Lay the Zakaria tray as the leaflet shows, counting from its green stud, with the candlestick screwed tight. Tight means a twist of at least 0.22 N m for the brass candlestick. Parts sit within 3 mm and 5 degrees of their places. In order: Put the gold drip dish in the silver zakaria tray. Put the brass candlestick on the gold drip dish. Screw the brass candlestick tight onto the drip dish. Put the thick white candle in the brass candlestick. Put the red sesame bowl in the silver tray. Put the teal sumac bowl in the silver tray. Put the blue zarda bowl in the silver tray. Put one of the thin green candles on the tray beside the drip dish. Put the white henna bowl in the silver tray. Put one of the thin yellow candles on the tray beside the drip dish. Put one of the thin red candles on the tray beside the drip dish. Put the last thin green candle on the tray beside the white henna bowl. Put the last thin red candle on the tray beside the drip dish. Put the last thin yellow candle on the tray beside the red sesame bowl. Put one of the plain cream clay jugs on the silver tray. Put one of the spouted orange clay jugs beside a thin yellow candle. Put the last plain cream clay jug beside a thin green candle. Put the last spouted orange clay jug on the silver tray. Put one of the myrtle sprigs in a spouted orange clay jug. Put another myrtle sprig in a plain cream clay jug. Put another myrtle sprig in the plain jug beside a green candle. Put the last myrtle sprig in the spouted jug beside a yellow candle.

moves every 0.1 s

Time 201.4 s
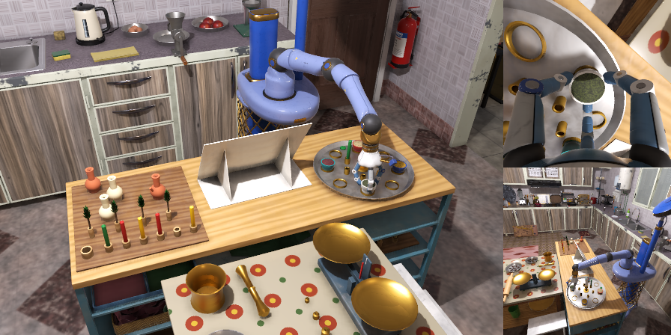C536 R612788613509599486409502459052t500468646i529519646m470518646e581707697

R500504501
R500505501
R500505500
R500499500
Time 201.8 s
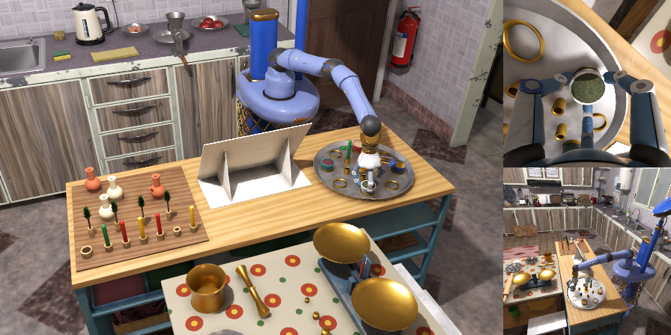C536 R612790613509599486409502459051t500468646i529519646m471518646e581708697

hold
hold
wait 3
Rt500508498i489494497m512494497
R500499500t500503499i496498499m505498499
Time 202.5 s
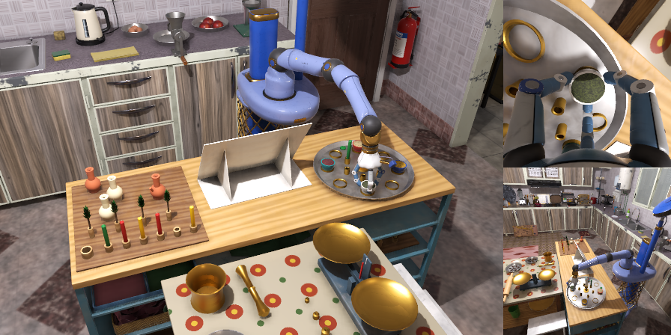C536 R612790613509599486409502459052t500468646i529519646m470518646e581708697

R500498500t500499500i501500500m499500500
Rt500499500i501501500m499500500
R500498500t500498500i501501500m499501500
R500497500t500498500i502501500m499501500
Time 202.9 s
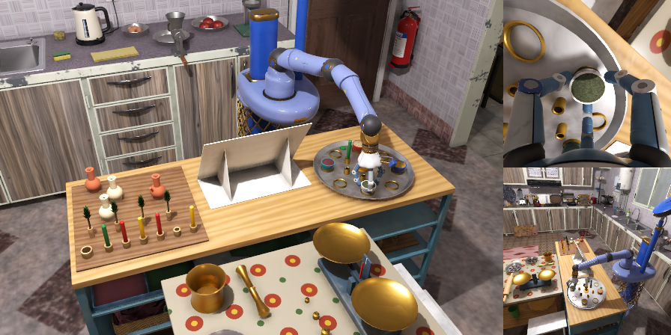C536 R612789613509599486409502459056t500466647i531520647m469519646e581707697

R499492500t500494500i504502500m496503500
R498486500t500491500i507503500m492504500
R493478499500498501500i506502500m494503500
R487471496500497501500m497501500
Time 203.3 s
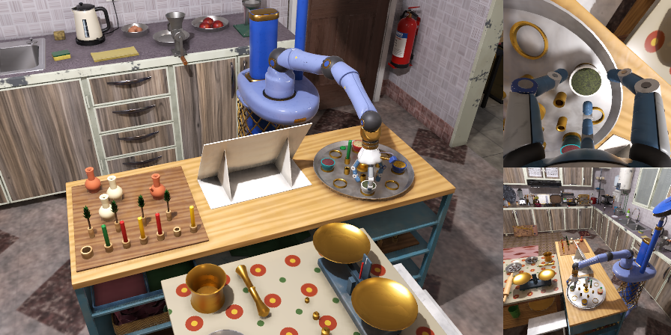C536 R611783613508599486409502458070t500458647i536522647m463523646e581704697

R478465492499495501500i502500500
R471462490498493502500m500499500
R467461489498492503500
R466463488498493503500
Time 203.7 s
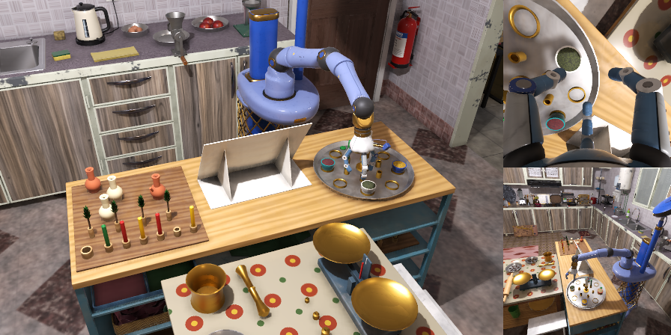C536 R599767609507599484414498449072t500456647i538522647m462522646e575695697

R462467487498493502500
R458473486498492502500
R457480486498493503500
R459484486498493503500
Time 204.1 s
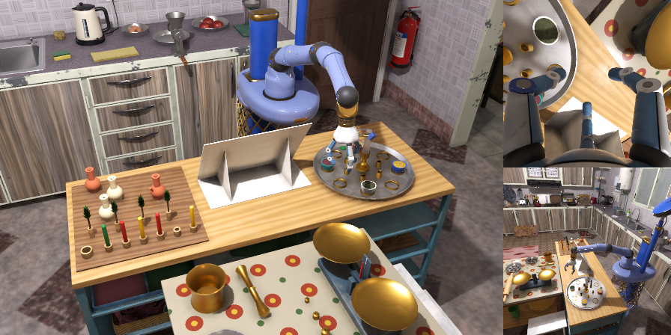C536 R582755603506598482420494440072t500456647i538522647m462522646e566689695

R466487488499494502500
R474491491499496501500
R485495495
hold
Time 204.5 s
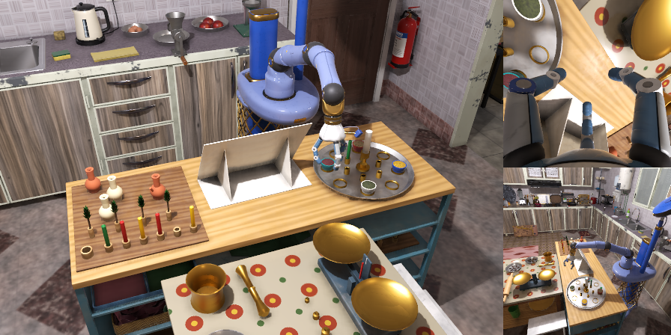C536 R570751599505598481424491435072t500456647i538522647m462522646e560688692

R500500500500500501500
hold
hold
hold
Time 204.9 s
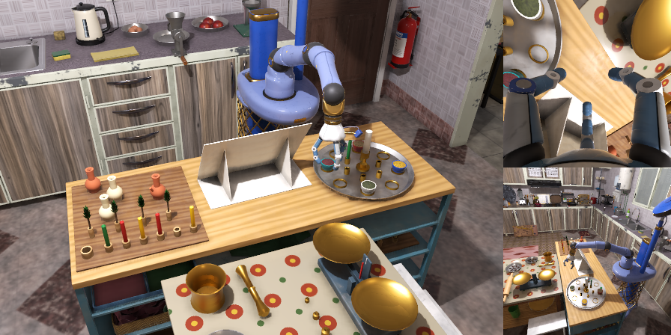C536 R570751599505598481424491435072t500456647i538522647m462522646e560688692

B500497500
B500491500
B500485500
B500479500
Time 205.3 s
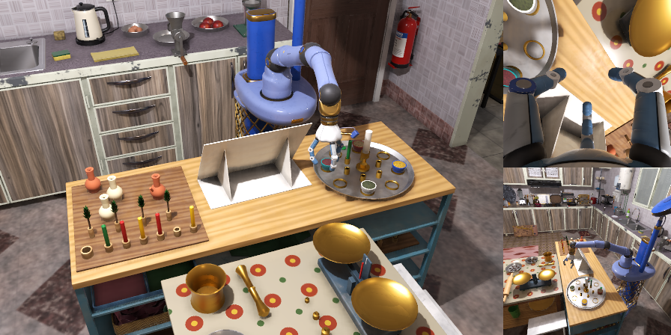C536 R566751597504598481424491435072t500456647i538522647m462522646e557688691

B500473500
B500468500
B500463500
B500457500
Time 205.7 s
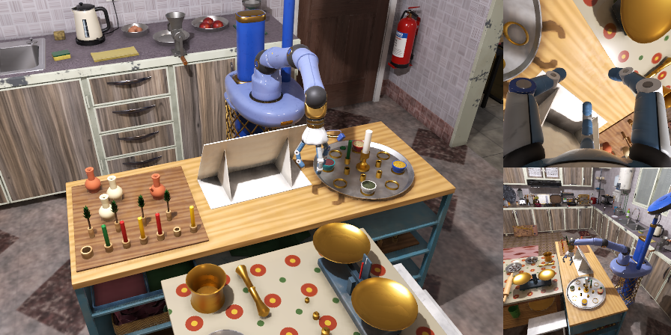C536 R552751593504598481424491435072t500456647i538522647m462522646e544688687

B500453499
B500449499
B500445500
B500441500
